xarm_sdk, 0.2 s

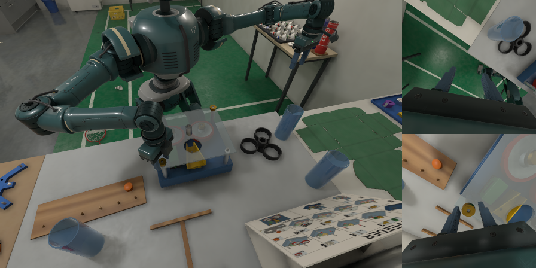R 392 -295 167, 0 -1 -100, -42 91 0, 42. L 417 412 292, 0 0 -100, -7 -100 0, 60. Base. Camera 730 -407 693, -50 42 -76, 64 77 1
right.set_servo_cartesian([392.3, -294.9, 166.5, -179.8, -0.2, -155.4])
right.set_gripper_position(326)
left.set_servo_cartesian([416.6, 411.8, 292.0, 179.9, 0.0, -4.1])
left.set_gripper_position(461)
base.move(0.0, 0.0, 0.0)

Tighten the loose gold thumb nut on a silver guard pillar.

right.set_servo_cartesian([392.2, -294.9, 166.5, -179.8, -0.2, -128.4])
left.set_servo_cartesian([416.7, 411.6, 292.1, 179.9, 0.0, -4.1])
base.move(0.1, 0.0, 0.0)
